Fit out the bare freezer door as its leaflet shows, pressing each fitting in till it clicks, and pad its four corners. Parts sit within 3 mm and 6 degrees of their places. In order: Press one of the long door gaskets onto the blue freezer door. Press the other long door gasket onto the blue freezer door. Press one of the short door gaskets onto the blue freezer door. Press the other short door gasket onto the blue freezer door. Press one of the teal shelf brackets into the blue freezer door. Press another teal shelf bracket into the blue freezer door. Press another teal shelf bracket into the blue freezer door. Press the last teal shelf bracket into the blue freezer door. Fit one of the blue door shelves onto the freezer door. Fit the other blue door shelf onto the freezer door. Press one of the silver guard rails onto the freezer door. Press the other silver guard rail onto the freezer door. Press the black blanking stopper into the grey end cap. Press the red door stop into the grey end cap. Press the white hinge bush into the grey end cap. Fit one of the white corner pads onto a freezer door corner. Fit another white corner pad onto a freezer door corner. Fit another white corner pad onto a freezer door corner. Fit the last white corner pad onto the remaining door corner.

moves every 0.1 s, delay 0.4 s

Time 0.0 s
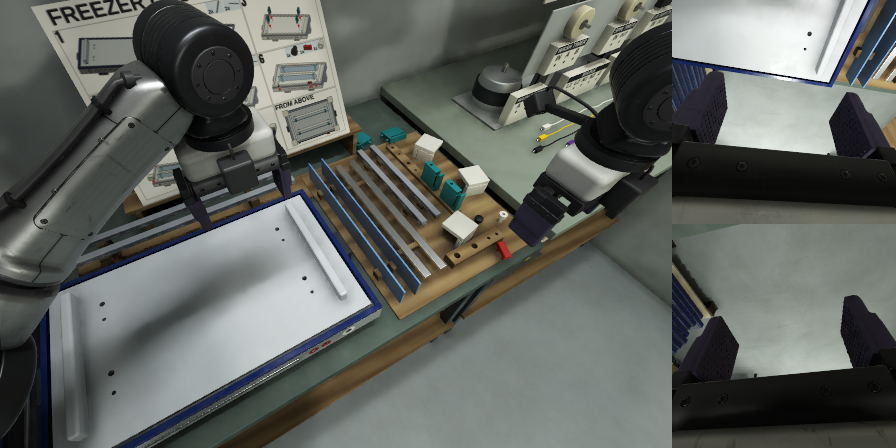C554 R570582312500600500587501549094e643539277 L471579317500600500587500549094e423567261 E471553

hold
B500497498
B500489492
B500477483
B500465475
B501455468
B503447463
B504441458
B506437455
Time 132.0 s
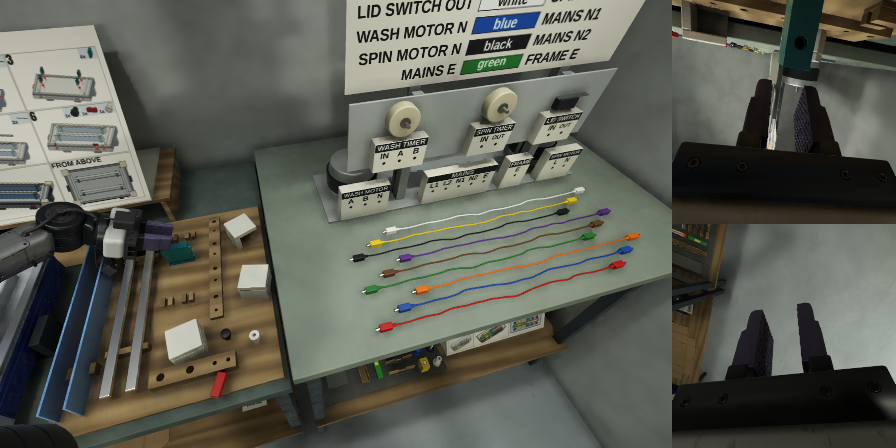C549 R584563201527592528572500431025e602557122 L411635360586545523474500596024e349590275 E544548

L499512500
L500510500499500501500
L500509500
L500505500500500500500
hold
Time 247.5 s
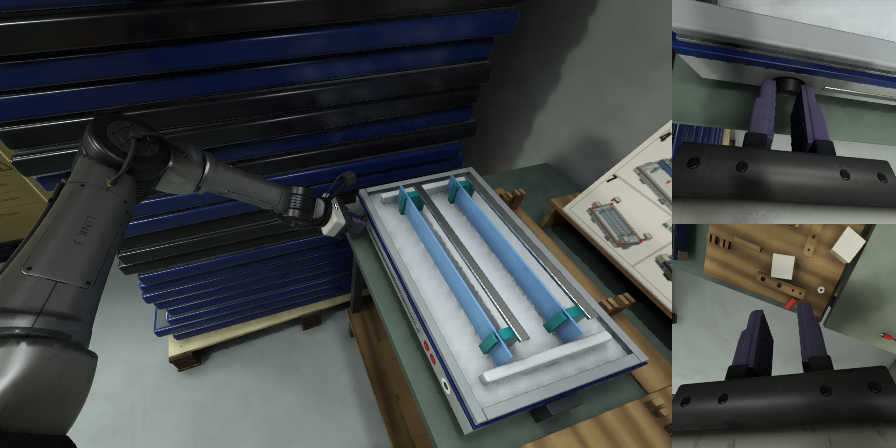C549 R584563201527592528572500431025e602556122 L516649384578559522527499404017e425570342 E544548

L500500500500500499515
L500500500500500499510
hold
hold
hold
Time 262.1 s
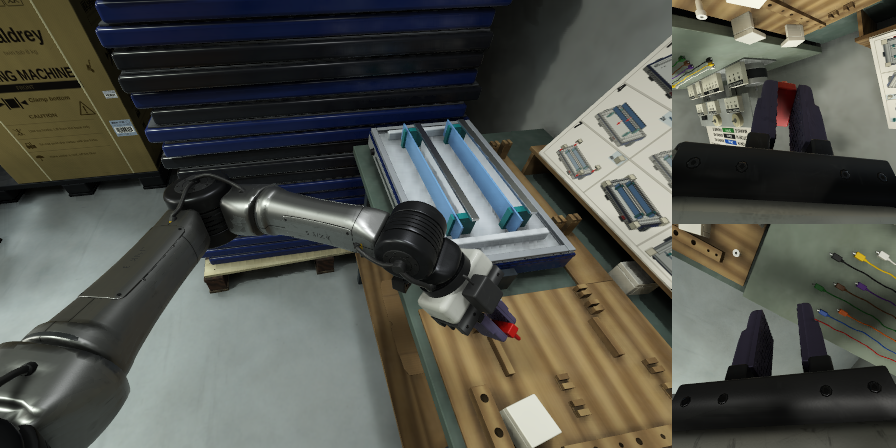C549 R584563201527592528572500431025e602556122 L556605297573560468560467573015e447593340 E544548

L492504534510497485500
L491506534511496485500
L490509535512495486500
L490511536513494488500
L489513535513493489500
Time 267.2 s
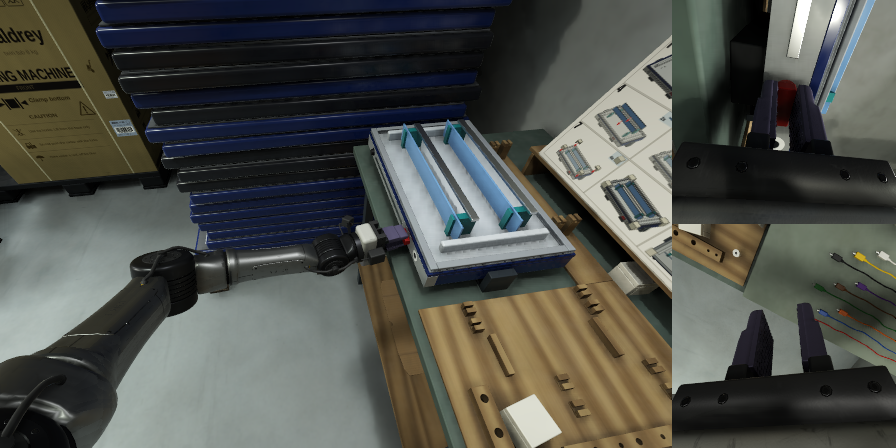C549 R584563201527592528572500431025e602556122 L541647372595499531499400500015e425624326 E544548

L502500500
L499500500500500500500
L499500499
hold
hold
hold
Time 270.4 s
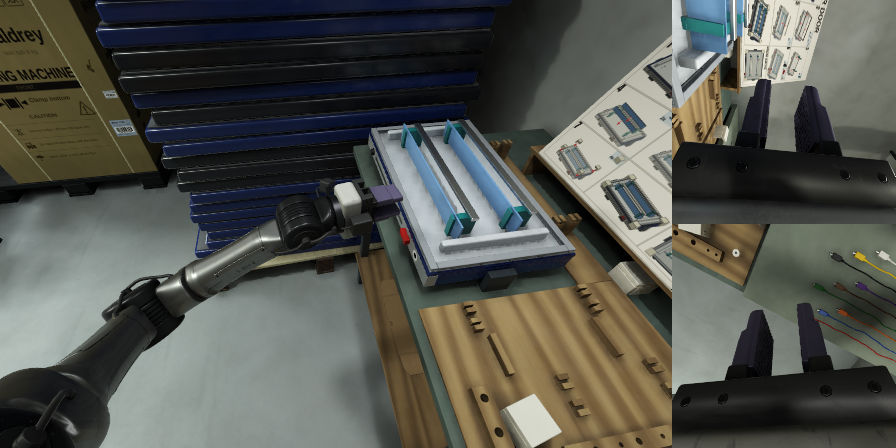C549 R584563201527592528572500431025e602556122 L528604356595500531499400500025e415635316 E544548

B501501499
B504505490
B509513473
B516521455
B520528443
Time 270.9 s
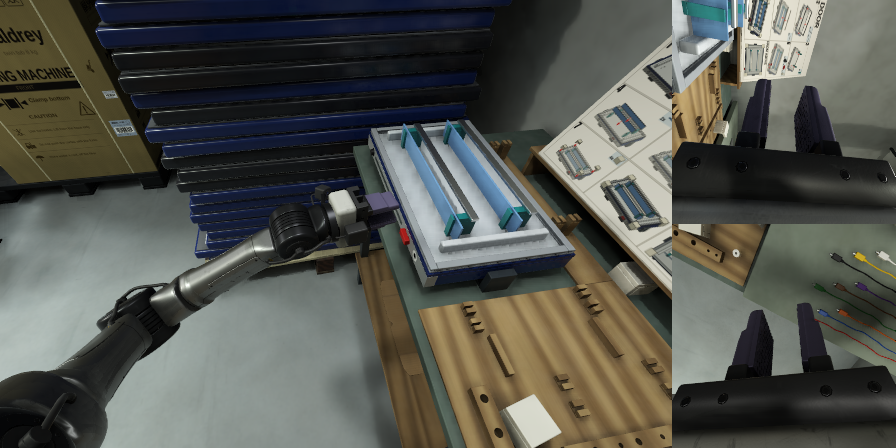C549 R584563201527592528572500431025e602556122 L527604353595499531499400500025e413637313 E544548

B520531440
B518530443
B513525453
B508516469
hold
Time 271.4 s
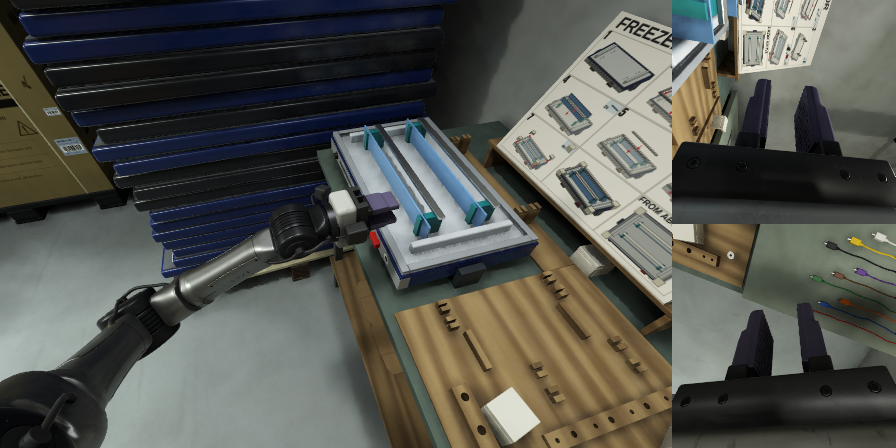C549 R584563201527592529572500431025e604557123 L527604353595499531499400500025e411637309 E544548

hold
L500501498
hold
hold
hold
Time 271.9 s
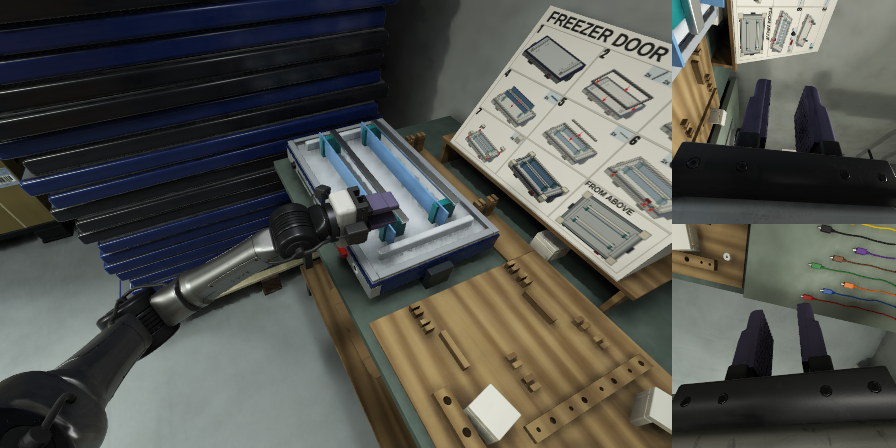C549 R584563201527592529572500431025e602557121 L527604353595499531499400500025e413637313 E544548

hold
L501501498500501500508
L504503492498503503500
L507505485496507506500
L510508477495510508500
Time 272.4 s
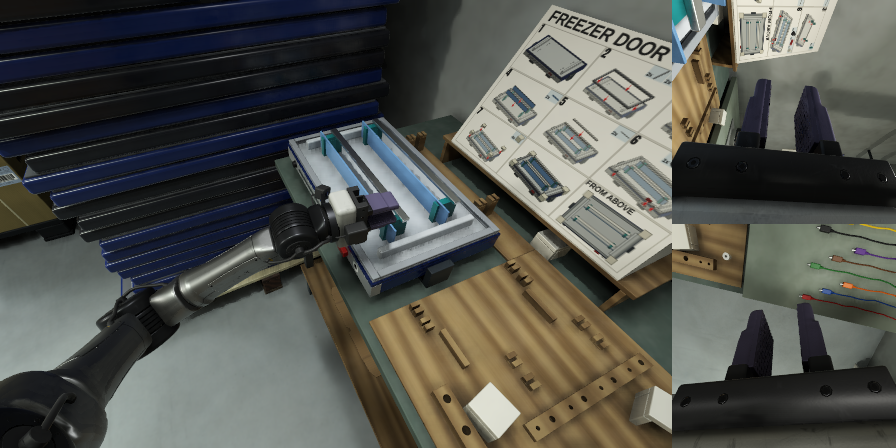C549 R584563201527592528572500431025e602556122 L527604353595499531499400500025e413637313 E544548

L512510472494512510500
L514511469494513511500
L515511469494514511500
L514512468494515512500
L513511468494515512500
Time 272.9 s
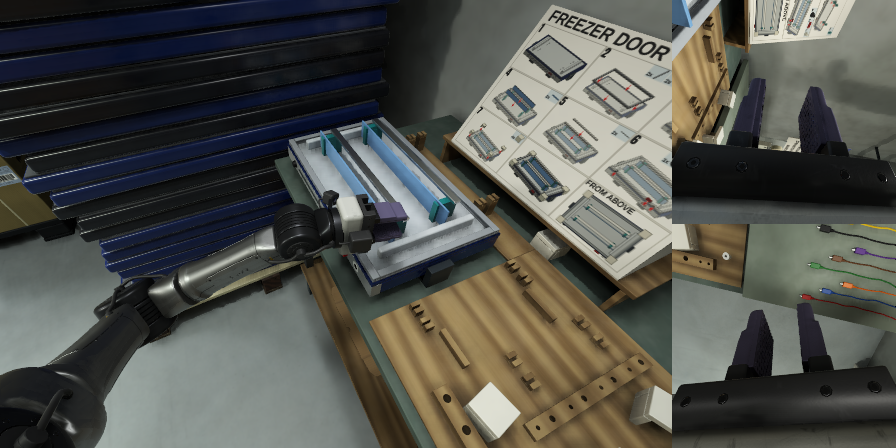C549 R584563201527592528572500431025e602556122 L529606347597507522507400505033e412634316 E544548

L513511468495514513500
L514511468495514513500
L514511468496514513500
L513511468496514513500
L512511468497514513500
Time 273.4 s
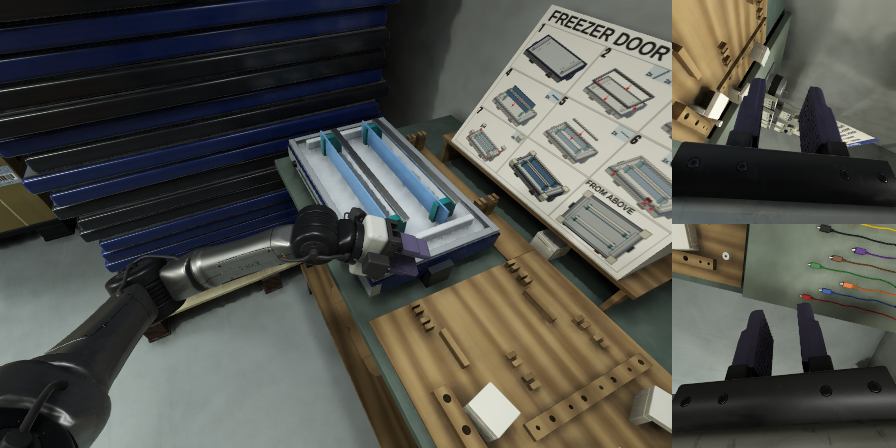C549 R584563201527592528572500431025e602556122 L537613328595531492532406511033e417627323 E544548

L512511468498515513500
L512511469498514513500
L512510469498514513500
L512510469499514513500
L512510469499514513500
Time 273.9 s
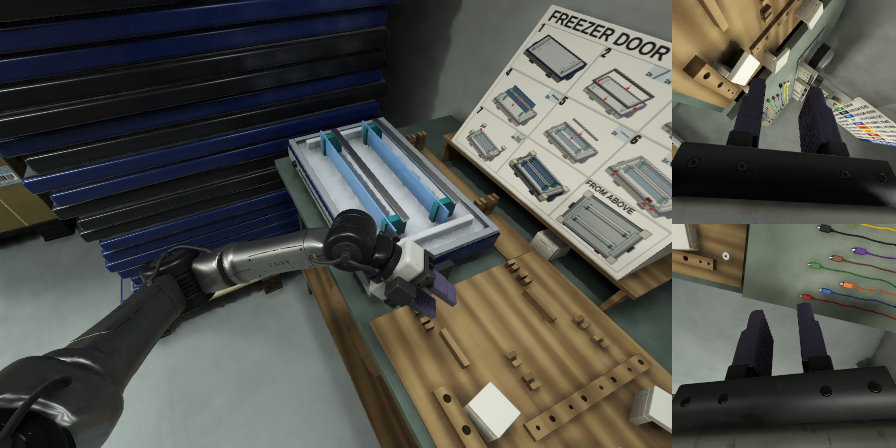C549 R584563201527592528572500431025e602556122 L544619311579551467556417505033e431625327 E544548

L512510469500514513500
L511510470501514514500
L511509470501514514500
L511509470501514513500
L510509471502514513500
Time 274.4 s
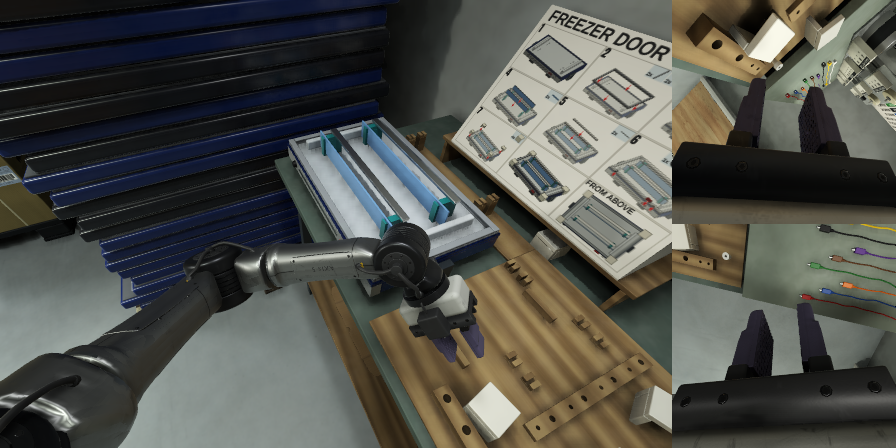C549 R584563201527592528572500431025e602556122 L551624294553567447574433490033e449623328 E544548

L510509471502514513500
L511509471503514513500
L511509471504513513500
L511509471504513512500
L511509472504514512500
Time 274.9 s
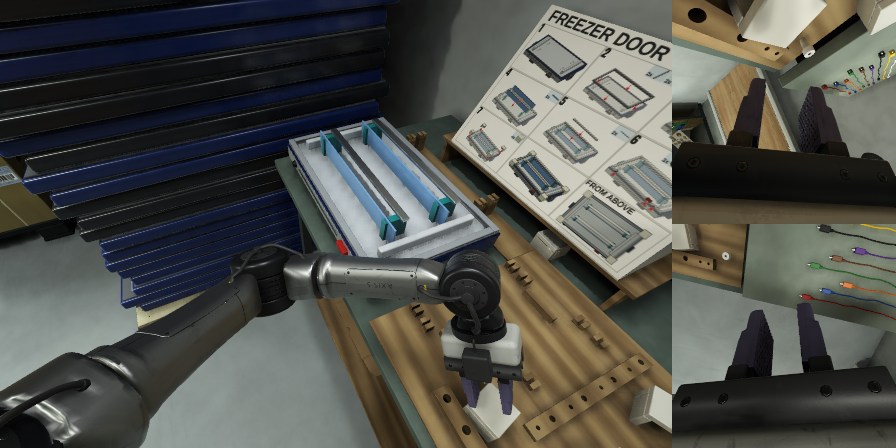C549 R584563201527592528572500431025e602556122 L556630278519577440583454467033e470619324 E544548

L511509472504514512500
L511509472505514512500
L511509474506514512500e537479473
L509508477506513511500e534474476
L507506484505510509500e527476480
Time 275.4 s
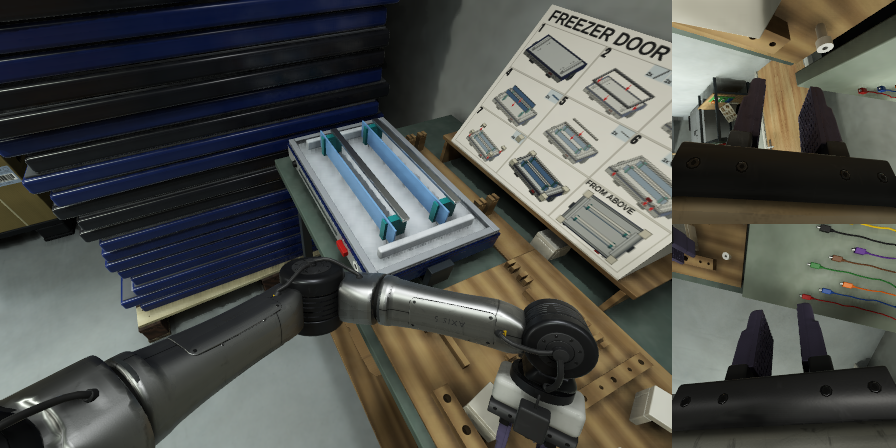C549 R584563201527592528572500431025e602556122 L562634263485582445579476444033e492614314 E544548

L504507489504508507500e520482483
L503512491e513489488
L504516492501502501500e507498490
L503512495
hold
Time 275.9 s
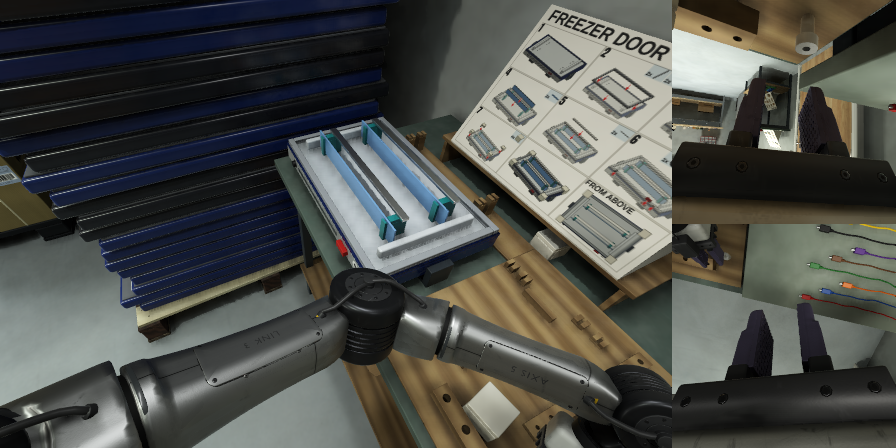C549 R584563201527592528572500431025e602556122 L567638251458581459567497426033e510603300 E544548

hold
hold
hold
L500504500
L500509500500499499500
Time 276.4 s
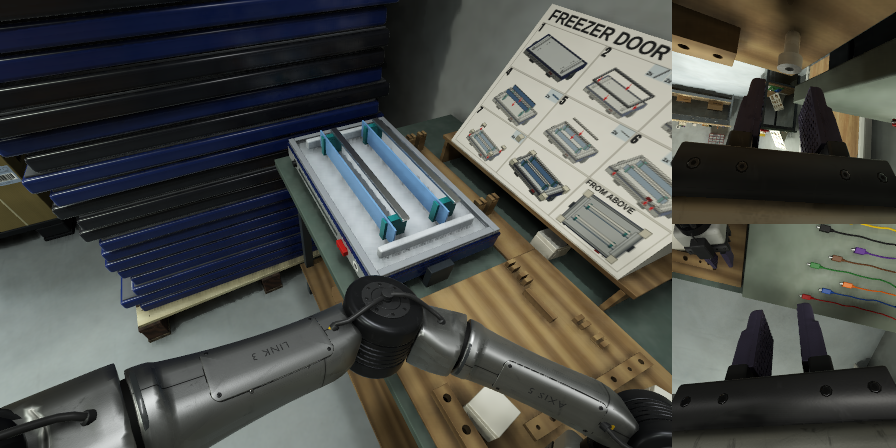C549 R584563201527592528572500431025e602556122 L569644248455580462565500424033e514601295 E544548

L500511500
L499509500
L500505500
L500502500
hold
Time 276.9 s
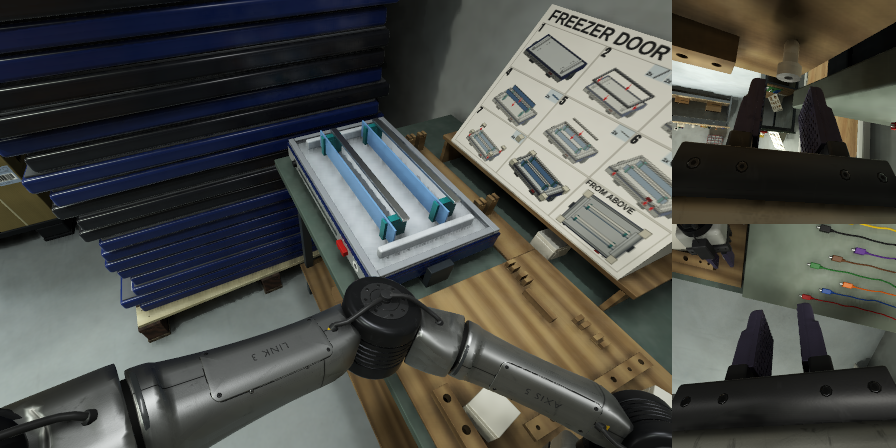C549 R584563201527592528572500431025e602556122 L569646248456581461565499424033e514602295 E544548

L500500500500500500467
hold
hold
hold
hold
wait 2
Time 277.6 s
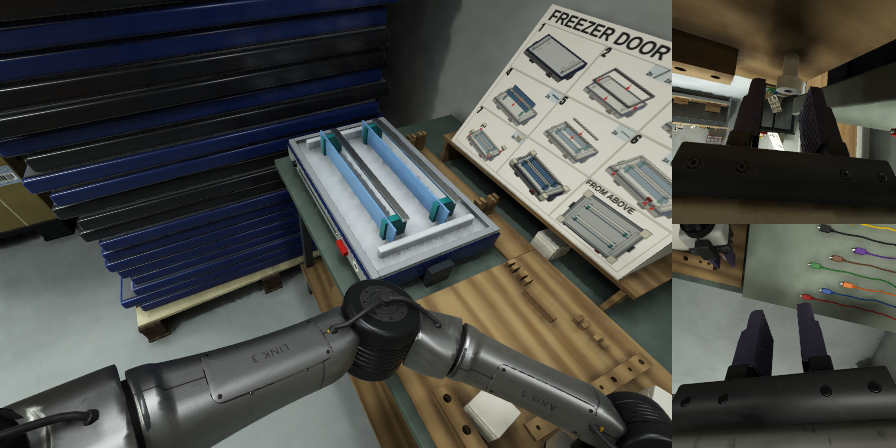C549 R584563201527592528572500431025e602556122 L569648248456581461565499424033e513603295 E544548

hold
L500499500
L500493500
L500488500
L500491500
hold
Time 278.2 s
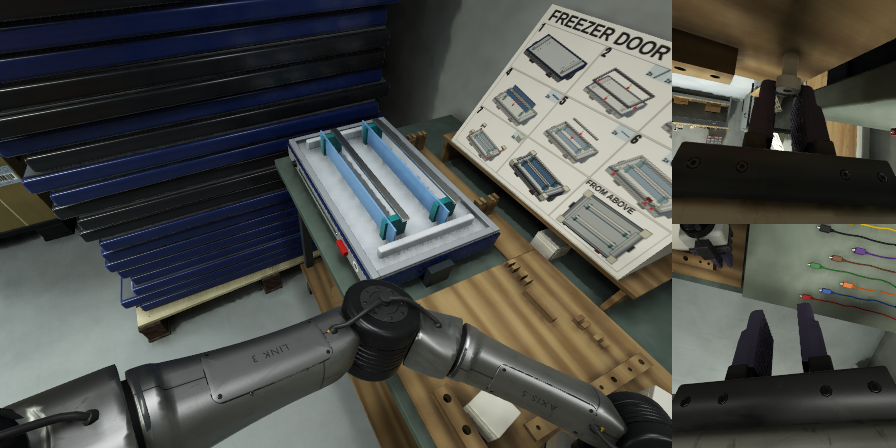C549 R584563201527592528572500431025e602556122 L569648248456581461565499424018e513603295 E544548

hold
L500500500
L499498502
L494492509503501497500
L488484517505502494500
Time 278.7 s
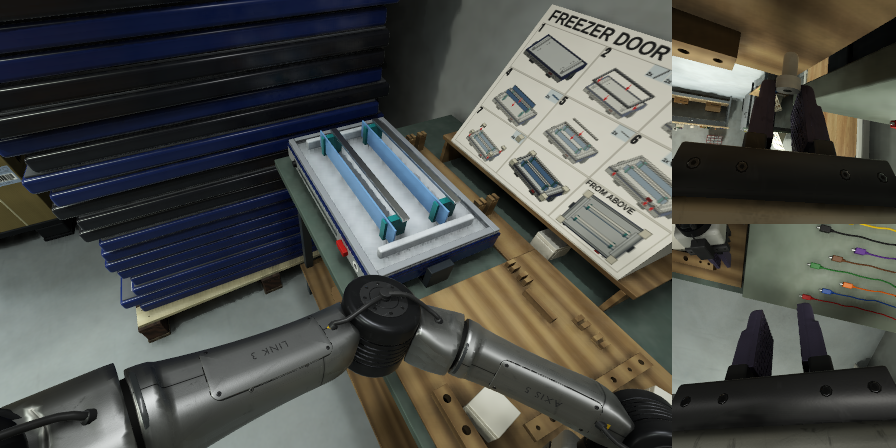C549 R584563201527592528572500431025e602556122 L569644248456581461565499424018e513602296 E544548

L482479526507502492500
L479478530507502492500
L478481530507502492500
L479486527506502493500
L483491523506502493500
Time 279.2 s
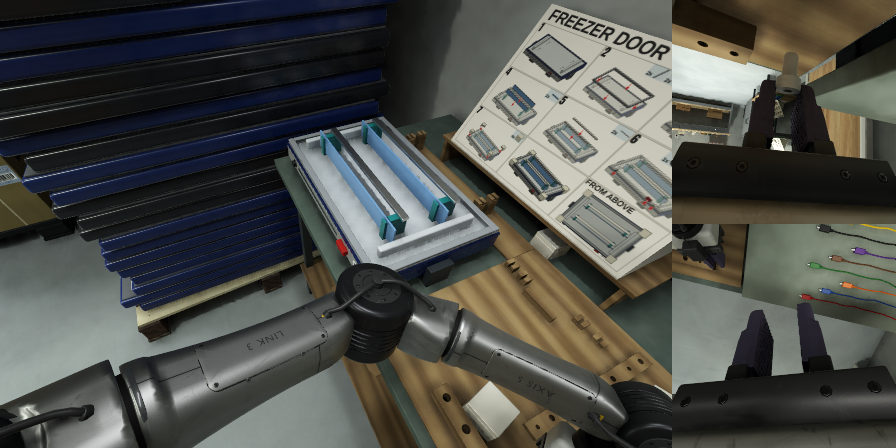C549 R584563201527592528572500431025e602556122 L566641252459584465564499423018e511599301 E544548

L486494520506502492500
L485496522507502490500
L481496527509503488500
L477498533510503487500
L475499536510503486500
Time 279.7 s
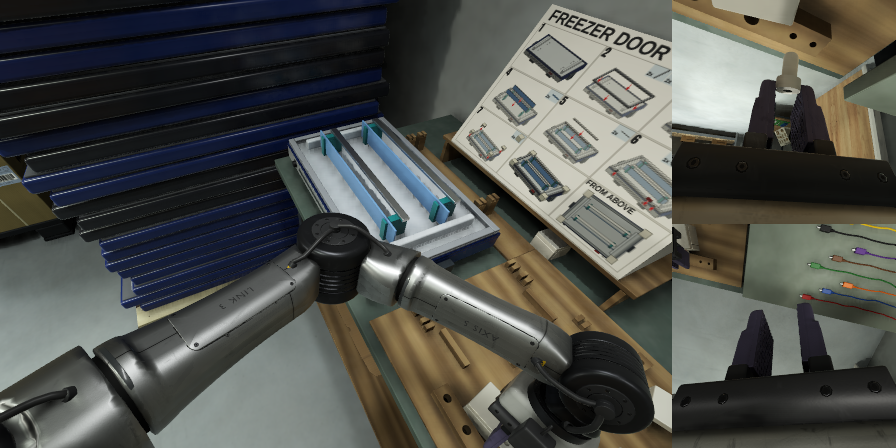C549 R584563201527592528572500431025e602556122 L556632265470593476562500421018e498592318 E544548

L474500538510503486500
L474500538510503486500
L474500539510503486500
L473500540510503485500
L473500540510503485500
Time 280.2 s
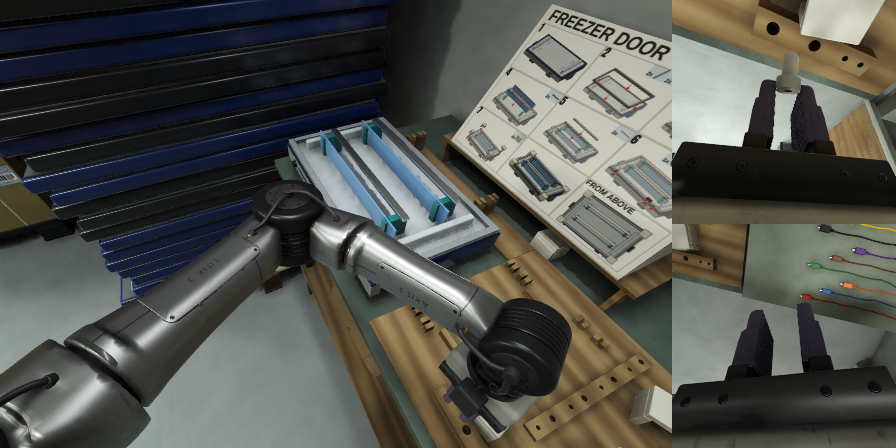C549 R584563201527592528572500431025e602556122 L546630280491599492558499418018e481588331 E544548

L474499540510503485500
L474499540509504485500
L474499540509504485500
L476500538509503484500
L478501534508503485500
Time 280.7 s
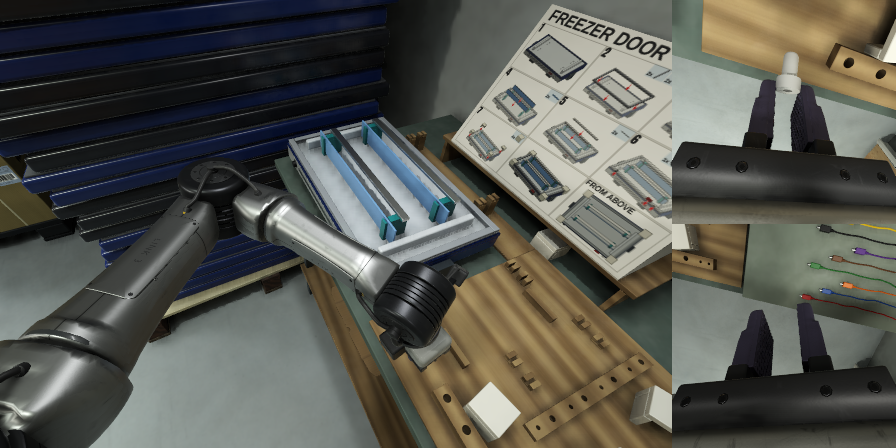C549 R584563201527592528572500431025e602556122 L531630303521597512552499415018e452586341 E544548

L482502528507503486500
L484503524506502488500
L484506521505502490500
L483509521504502492500
L479515523504501491500
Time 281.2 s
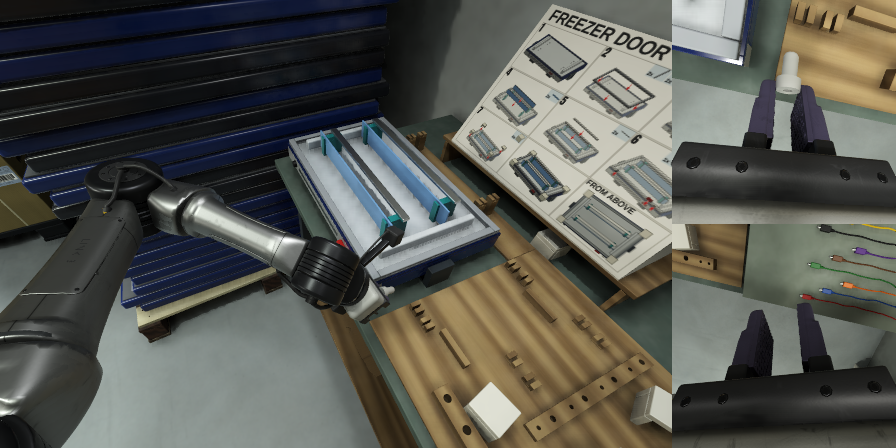C549 R584563201527592528572500431025e602556122 L517630323548584525546500411018e419586340 E544548

L478521524505501490500
L480522520505502490500
L485519515504502490500
L492515513503501493500
L498511511502501497500
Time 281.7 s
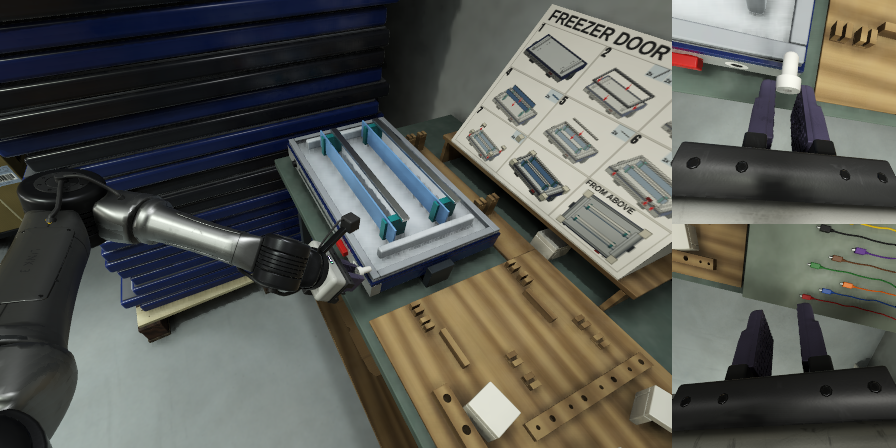C549 R584563201527592528572500431025e602556122 L508634336564570530543499410018e399587334 E544548

L501506507
L501502503
hold
hold
L501505501e500506499
